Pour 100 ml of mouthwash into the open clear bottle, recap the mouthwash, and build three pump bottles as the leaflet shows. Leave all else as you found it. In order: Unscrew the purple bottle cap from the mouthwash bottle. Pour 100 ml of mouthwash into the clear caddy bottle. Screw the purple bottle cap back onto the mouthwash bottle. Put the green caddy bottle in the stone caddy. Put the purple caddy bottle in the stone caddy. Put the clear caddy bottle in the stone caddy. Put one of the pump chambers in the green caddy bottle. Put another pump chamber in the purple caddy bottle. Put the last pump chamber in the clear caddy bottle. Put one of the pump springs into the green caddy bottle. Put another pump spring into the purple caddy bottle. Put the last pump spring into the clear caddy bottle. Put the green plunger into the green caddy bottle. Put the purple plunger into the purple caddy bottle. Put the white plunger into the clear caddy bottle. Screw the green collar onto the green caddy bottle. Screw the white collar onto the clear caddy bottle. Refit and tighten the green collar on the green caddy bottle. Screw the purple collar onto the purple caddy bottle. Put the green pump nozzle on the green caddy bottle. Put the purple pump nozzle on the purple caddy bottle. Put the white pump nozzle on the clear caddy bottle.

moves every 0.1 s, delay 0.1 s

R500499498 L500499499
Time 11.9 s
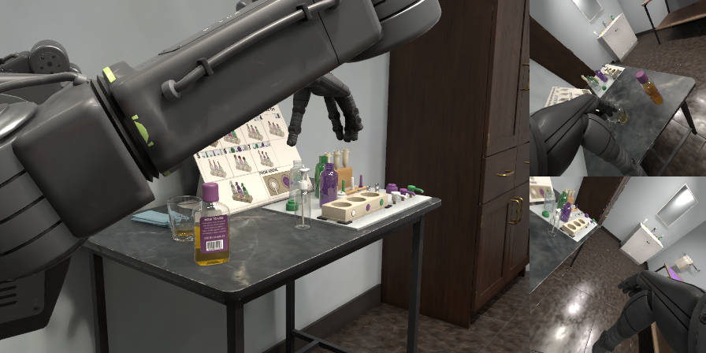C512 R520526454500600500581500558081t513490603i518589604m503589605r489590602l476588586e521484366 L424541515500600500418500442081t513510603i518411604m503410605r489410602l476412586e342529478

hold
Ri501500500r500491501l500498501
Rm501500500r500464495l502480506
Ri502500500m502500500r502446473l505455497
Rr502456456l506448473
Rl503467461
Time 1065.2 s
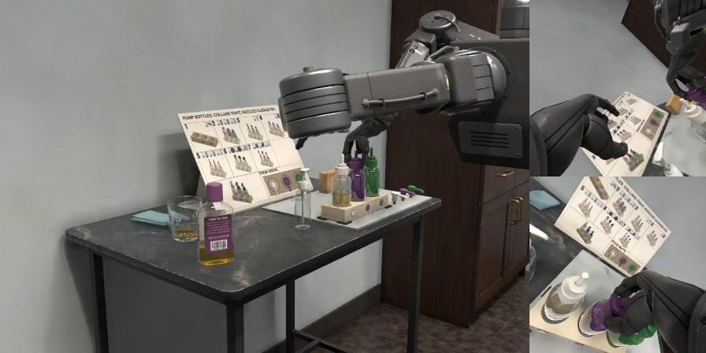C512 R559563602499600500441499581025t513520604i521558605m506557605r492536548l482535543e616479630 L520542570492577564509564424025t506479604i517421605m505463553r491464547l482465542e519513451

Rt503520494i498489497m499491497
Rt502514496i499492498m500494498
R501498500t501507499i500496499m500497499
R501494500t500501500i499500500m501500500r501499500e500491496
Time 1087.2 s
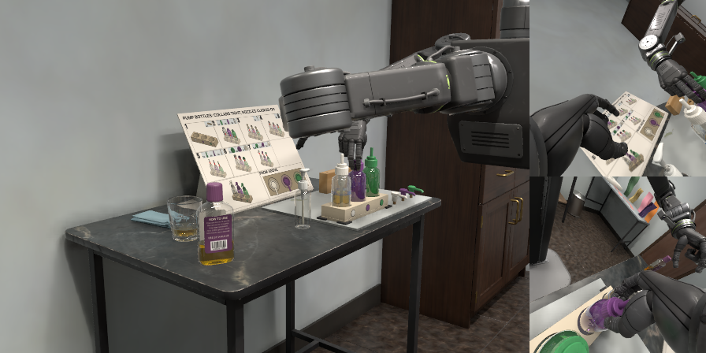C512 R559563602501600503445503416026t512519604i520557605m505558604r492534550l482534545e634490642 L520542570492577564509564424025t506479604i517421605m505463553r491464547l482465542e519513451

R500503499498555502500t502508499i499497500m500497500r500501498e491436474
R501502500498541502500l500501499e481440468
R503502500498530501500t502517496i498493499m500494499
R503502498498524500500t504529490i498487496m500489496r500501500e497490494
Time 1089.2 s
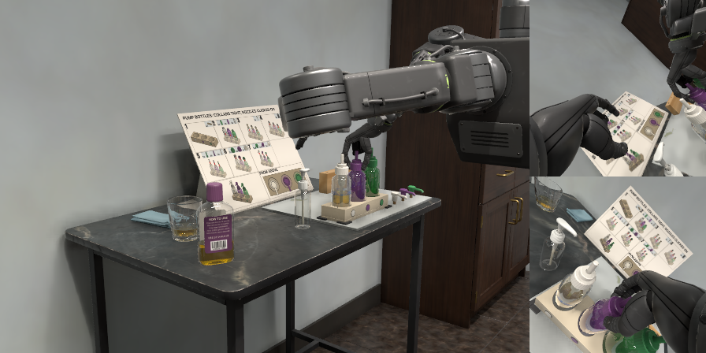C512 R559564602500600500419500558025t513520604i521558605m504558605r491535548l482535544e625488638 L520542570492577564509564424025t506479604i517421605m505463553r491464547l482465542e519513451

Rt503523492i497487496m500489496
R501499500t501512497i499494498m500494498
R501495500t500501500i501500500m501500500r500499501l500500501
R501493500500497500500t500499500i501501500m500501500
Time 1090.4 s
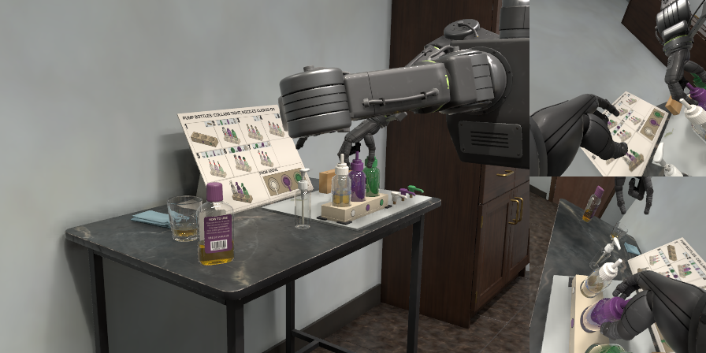C512 R560563601503600501404503472043t513511605i520567605m505567605r491534553l482533547e638482640 L520542570492577564509564424025t506479604i517421605m505463553r491464547l482465542e519513451

R497497501499453503500l500500501e507539512
R499498500499447502500r500500502l500500501
R502499500498439501500l500500501
R502499499498433500500l500500501
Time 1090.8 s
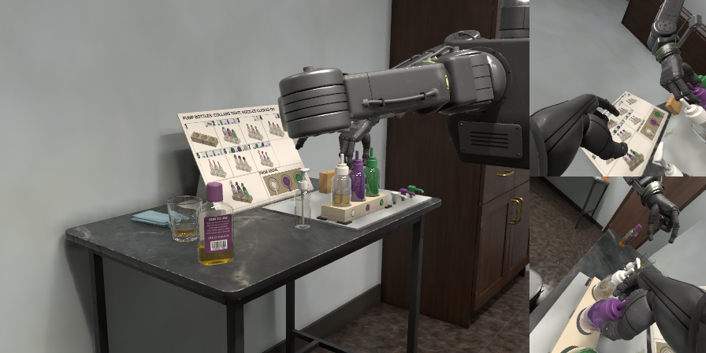C512 R559563602501600503433503426044t513511605i520567605m506567605r491534555l481534548e638495644 L520542570492577564509564424025t506479604i517421605m505463553r491464547l482465542e519513451

R502499498497430500500e463531494
R501499498498430500500l501500501e453517487
R501498498498438500500e454504484
R501498498499458500500
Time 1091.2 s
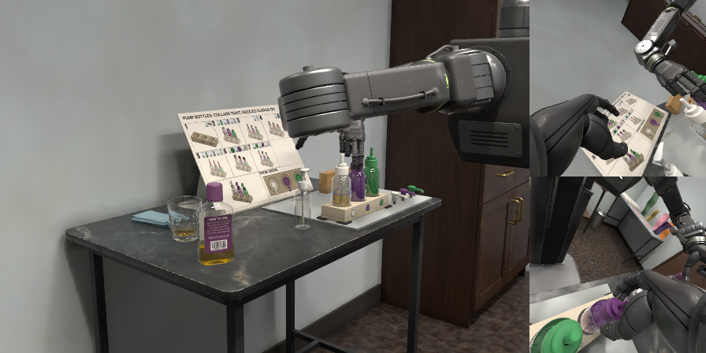C512 R559563602500600501502501400044t513511605i520567605m506567605r491534555l482533549e626503641 L520542570492577564509564424025t506479604i517421605m505463553r491464547l482465542e519513451

Rl500499501
hold
R502500500
hold
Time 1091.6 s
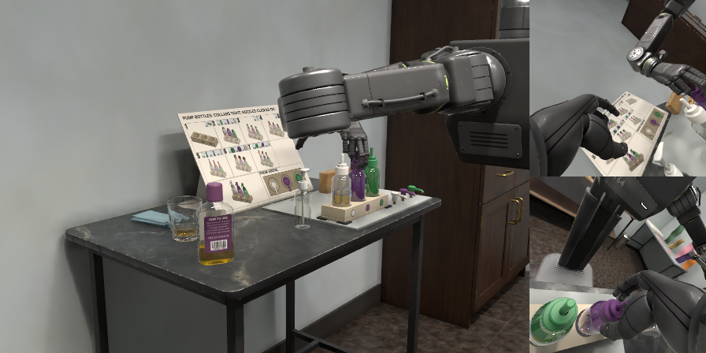C512 R559562601500600500521500402044t513511605i520567605m506567605r491534555l482533550e622502639 L520542570492577564509564424025t506479604i517421605m505463553r491464547l482465542e519513451

hold
hold
hold
hold
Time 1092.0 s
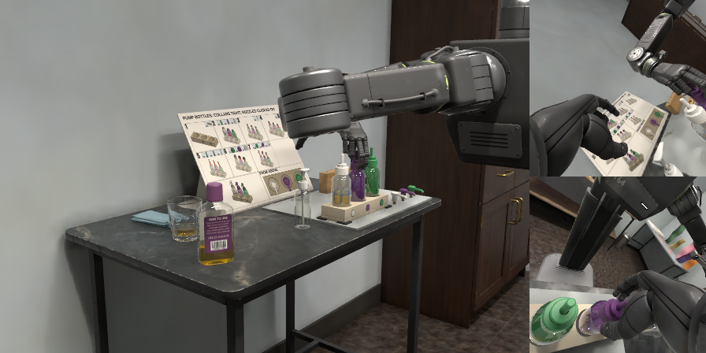C512 R559562601500600500521500402044t513511605i520567605m506567605r491534555l482533550e622502639 L520542570492577564509564424025t506479604i517421605m505463553r491464547l482465542e519513451

hold
hold
hold
hold
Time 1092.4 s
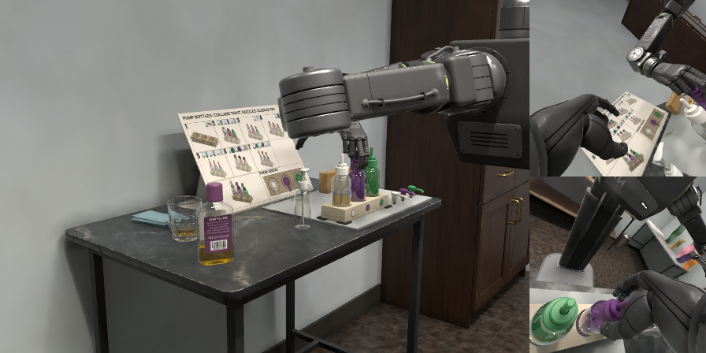C512 R559562601500600500521500402044t513511605i520567605m506567605r491534555l482533550e622502639 L520542570492577564509564424025t506479604i517421605m505463553r491464547l482465542e519513451

hold
hold
hold
Rt499502500i500498500m500498500
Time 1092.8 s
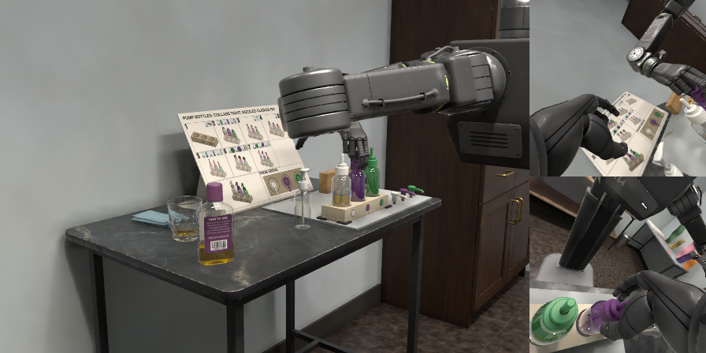C512 R559562601500600500521500402044t513511605i520567605m506567605r491534555l482533550e622502639 L520542570492577564509564424025t506479604i517421605m505463553r491464547l482465542e519513451

Rt499508500i500493500m500493500
Rt500502500i500497500m500497500
R501500500t501516497i499493499m499493498r500500499l500500499
R501501500t500501500i500498500m500498500r501500500l501500500
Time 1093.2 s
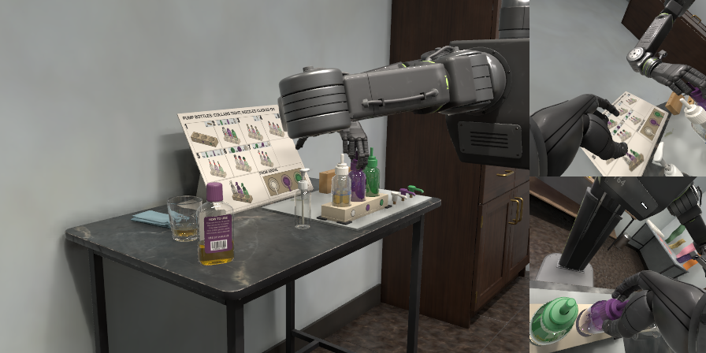C512 R559562601500600500521500402033t513517604i520562605m505562605r491534555l482533550e622502639 L520542570492577564509564424025t506479604i517421605m505463553r491464547l482465542e519513451

R501502500t500504500i500495500m500496500r500500501
R501505500t501512498i500493499m500494499r500500499
R501507500500501500500t504535486i498484495m499485494r500500498l500500498
R501507500500509500500t507549469i497476490m499477488
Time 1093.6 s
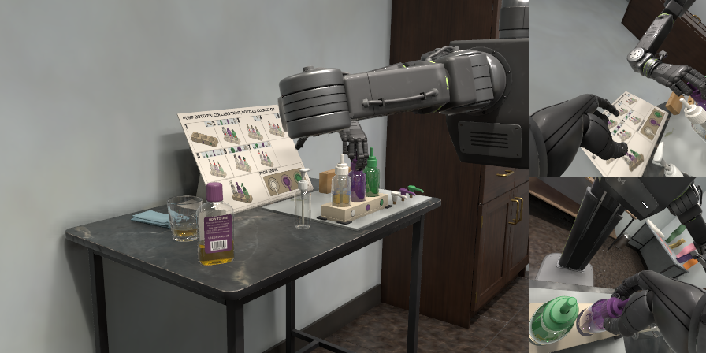C512 R559563601500600500521500402026t513520604i520559605m505559604r492534555l483533550e621503639 L520542570492577564509564424025t506479604i517421605m505463553r491464547l482465542e519513451

R501505500500519500500t508548468i497475489r500500497e512499505
R501505501500534500500t508548468i497473489m499475488l501500498e524494509
R501505501500546500500t508546470i496474489m499475488r500500498e532492511
R501505501500555500500t508542476i495478492m498478491r500500498l501500498e535486510
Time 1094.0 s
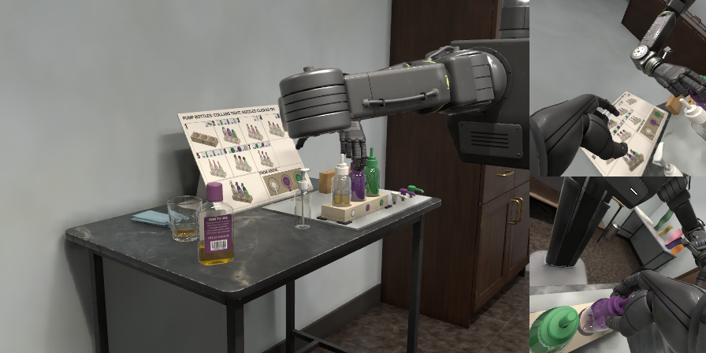C512 R559564602500600501491501400024t510522604i520558605m506559604r492534552l483533547e627501641 L520542570492577564509564424025t506479604i517421605m505463553r491464547l482465542e519513451

R501505500500559500500t508536482i498481494m498482493r500500498l500500498e536479508
R501505500500560501500t506529488i500485496m501486495r500500498e527469502
R500505500499559501500t505521493i498490498m501490498r500500498l500500498e518462497
R500504500499554502500t506516496i498493499m501493499r500500498e505454490
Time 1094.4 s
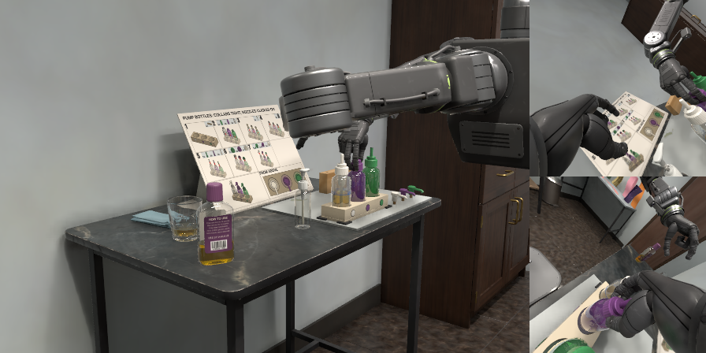C512 R559564602501600502432502426025t508521604i521557605m506559604r492534550l483533545e637492643 L520542570492577564509564424025t506479604i517421605m505463553r491464547l482465542e519513451

R501504500498547501500t509513497i498496499m499494499r500501498l500501499e497460488
R503504499498543501500t512515497i498495499m499493498e501486496
R502503498498546501500t512517496i498492498e505514505
R501502499500553502500t511526491i497487496m500490496r499501500l500501500
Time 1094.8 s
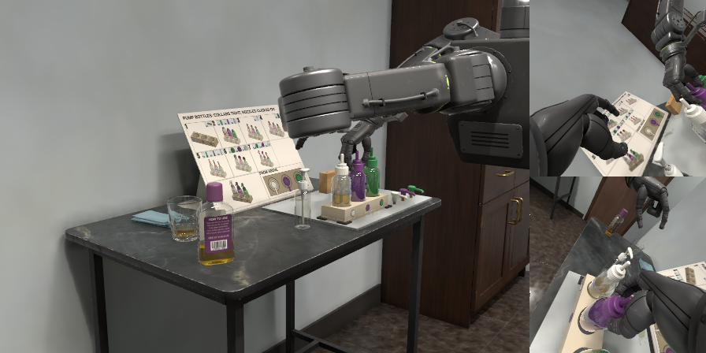C512 R559565602502600501405502469025t509520604i521559605m505558604r492534548l482533544e638485641 L520542570492577564509564424025t506479604i517421605m505463553r491464547l482465542e519513451

R499501500500559503500t512539481i497479493m500483493
R499501501501561503500t513547470i496473489m499478490r499501500e477525500
R499500500501561503500t505540474i497475490r500501499l500501499e463510492
R500501499501558502500t503535480i495477492m499485494l500501499e453493484
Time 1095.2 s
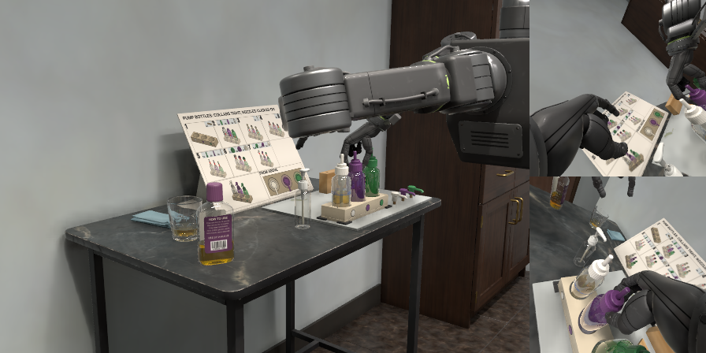C512 R560565602502600500405502532015t515527603i526557605m508552602r492535548l481535544e633492642 L520542570492577564509564424025t506479604i517421605m505463553r492464547l481465542e519513451

R498501498501543502500t502530485i492482494m497488497e460489484
Rt502522491i490486496m498495499r500501499l500500499
Rt504511497i492488498m499501502
Rt506502502i493490499m500502503
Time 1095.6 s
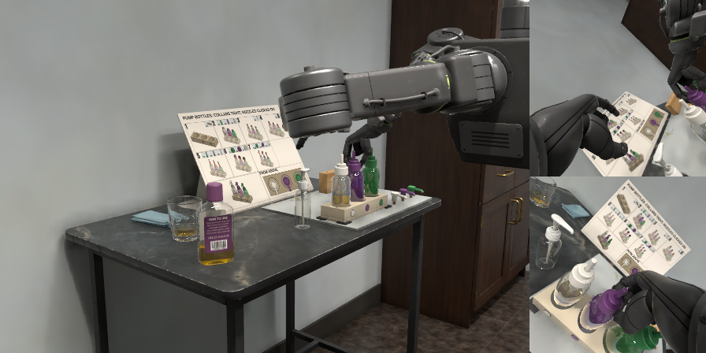C512 R559565602501600500422500563002t508536599i523555605m505547602r492536547l480535543e624489638 L520542570492577564509564424025t506479604i517421605m505463553r492464547l481465543e519513451

Rt505497503i496494499m500502502l501500500
Ri497494499r499500501
Rt509497503l502499501
R501502500t509496503i498496499m501503501r499499502l502499502
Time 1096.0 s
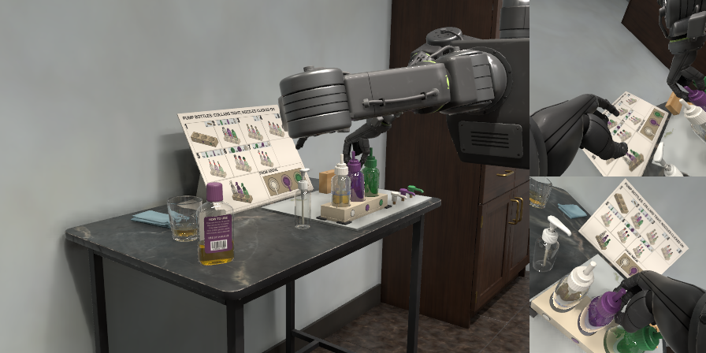C512 R559564602500600500423500564004t503534601i522554605m505547603r492536547l480535543e624489638 L520542570492577564509564424025t506479604i517421605m505463553r492464547l481465543e519513451

Rr500499503l502499502
Rt509494502i498499499m500505501r500499503l501499503
Rt507499501i499497500m500501501r500499503
Rt507499501l501500502
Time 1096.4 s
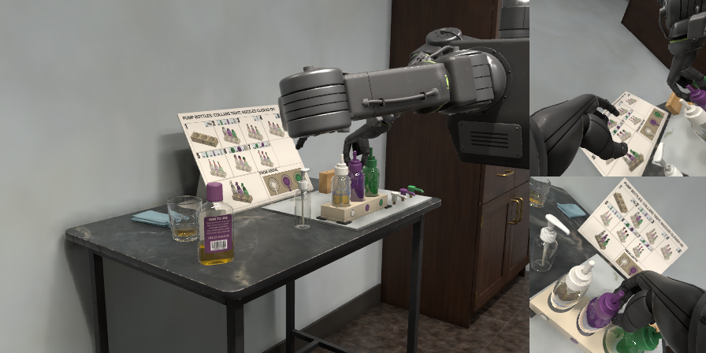C512 R559565603500600501423500564010t506530603i520553605m505552605r492535551l482533546e624489638 L520542570492577564509564424025t506479604i517421605m505463553r491464547l482465542e519513451

Ri500497500r500500502
Rl501500501
Rr500500502l500500501
hold
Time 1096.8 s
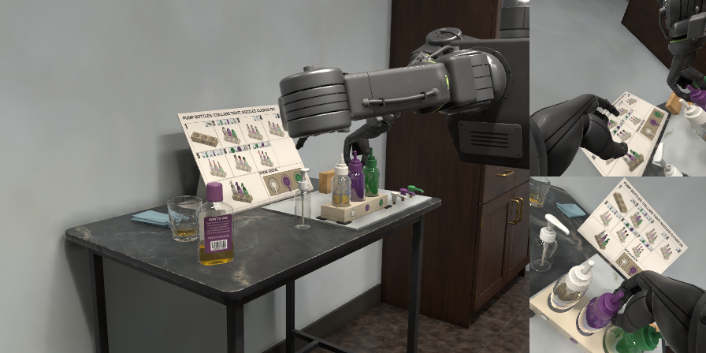C512 R559565603500600501423500564010t506530603i520553606m505551605r492535553l482533547e624489638 L520542570492577564509564424025t506479604i517421605m505463553r491464547l482465542e519513451

Rt506499501l500500501
hold
hold
hold
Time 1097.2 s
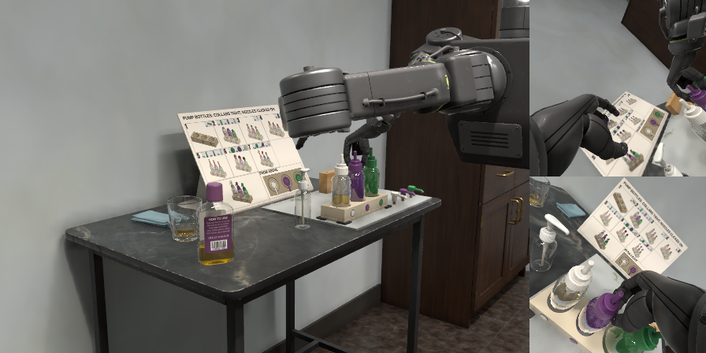C512 R559565603500600501423500564010t506529603i520553606m505551605r492534554l482533548e624489638 L520542570492577564509564424025t506479604i517421605m505463553r491464547l482465542e519513451

hold
hold
hold
hold
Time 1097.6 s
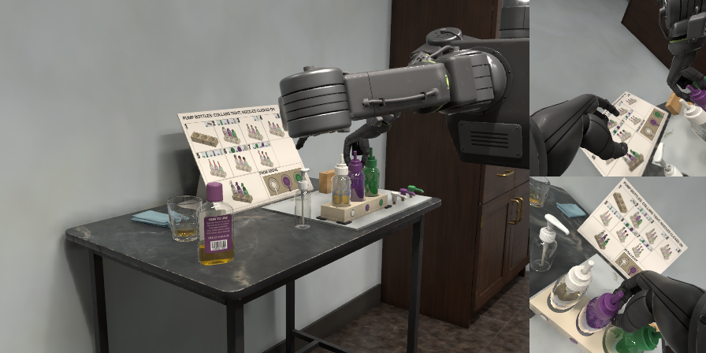C512 R559565603500600501423500564010t506529603i520554606m505551605r492534554l482533548e624489638 L520542570492577564509564424025t506479604i517421605m505463553r491464547l482465542e519513451

hold
hold
hold
hold
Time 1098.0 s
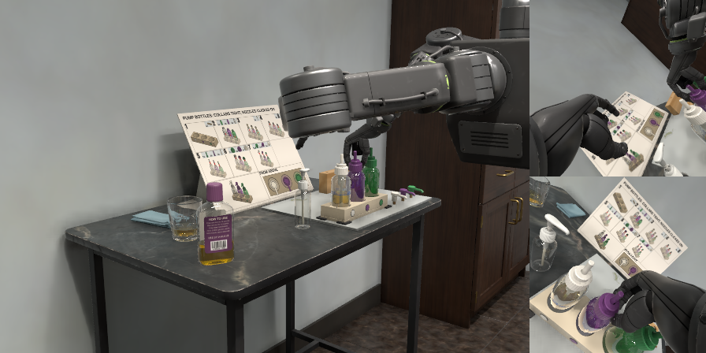C512 R559565603500600501423500564010t506529603i520554606m505551605r492534554l482533548e624489638 L520542570492577564509564424025t506479604i517421605m505463553r491464547l482465542e519513451

hold
hold
hold
hold
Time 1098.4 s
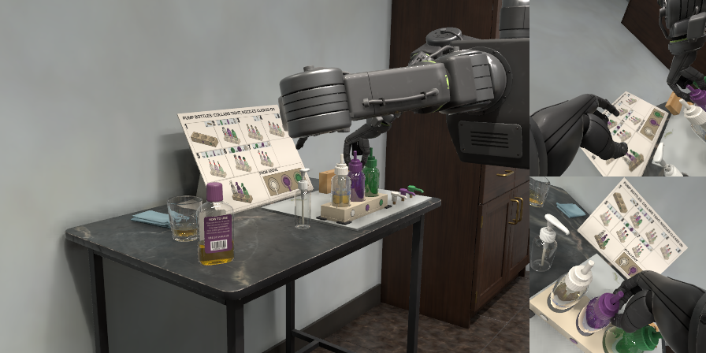C512 R559565603500600501423500564010t506529603i520553606m505551605r492534554l482533548e624489638 L520542570492577564509564424025t506479604i517421605m505463553r491464547l482465542e519513451

hold
hold
hold
hold
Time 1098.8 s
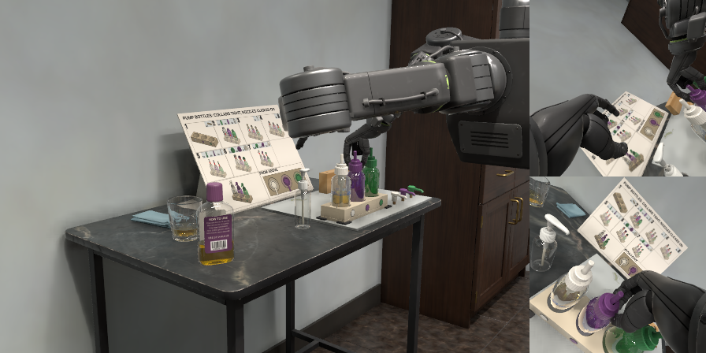C512 R559565603500600501423500564010t506529603i520553606m505551605r492534554l482533548e624489638 L520542570492577564509564424025t506479604i517421605m505463553r491464547l482465542e519513451

hold
hold
hold
hold
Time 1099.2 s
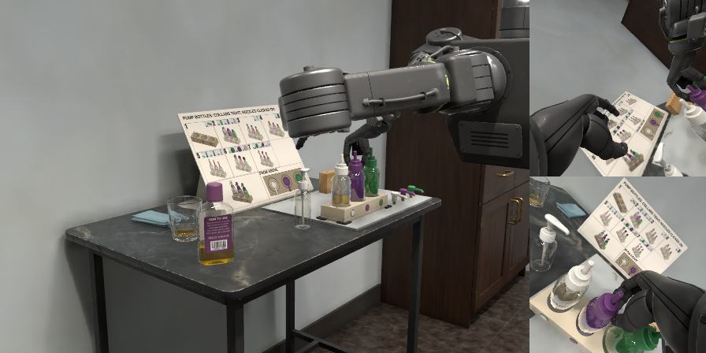C512 R559565603500600501423500564010t506529603i520553606m505551605r492534554l482533548e624489638 L520542570492577564509564424025t506479604i517421605m505463553r491464547l482465542e519513451

hold
hold
R501500497i500497499l500500501e497497498
R501499497t506496501i500501499m500504500r500500501e496493496
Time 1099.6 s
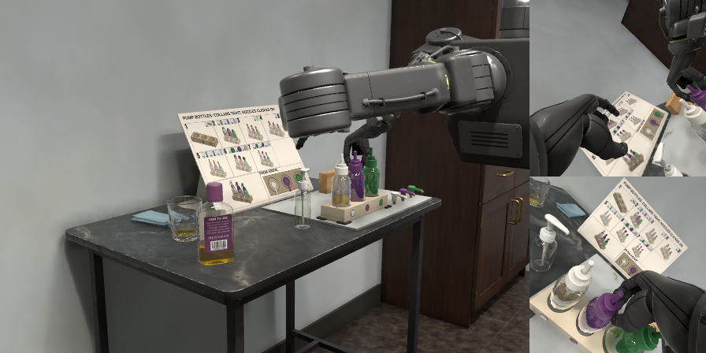C512 R559565603500600501423500564010t506529603i520553606m505551605r492534554l482533548e624489638 L520542570492577564509564424025t506479604i517421605m505463553r491464547l482465542e519513451

R500497497t506488502i500508500m500511501e496488495
R500495497t506483501i500513499m500515500r500500501l500500501e497487495
R500494498t507482501i500512500m500513500e499489496
R501491499t506487500r500499501e501490497
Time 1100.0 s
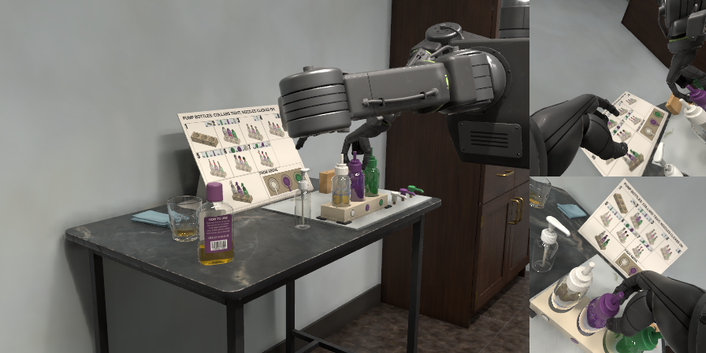C512 R559564602500600501423500564037t512515604i520565605m505565605r492534555l482533550e623485636 L520542570492577564509564424025t506479604i517421605m505463553r491464547l482465542e519513451

R501481500t502495500e506486498
R503468501t500499500e513480498
R508457506500497500500e527476501
R516454511500492500500t499501500e543477505
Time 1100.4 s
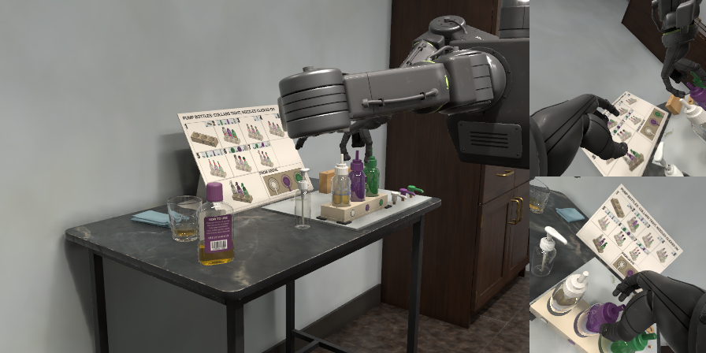C512 R559555602500600501423500564045t513510604i520568605m505568605r492533555l482533550e627480636 L520542570492577564509564424025t506479604i517421605m505463553r491464547l482465542e519513451

R527458520500486500500e563490513
R536468528500481500500
R542486534500477500500
R544504536500476500500
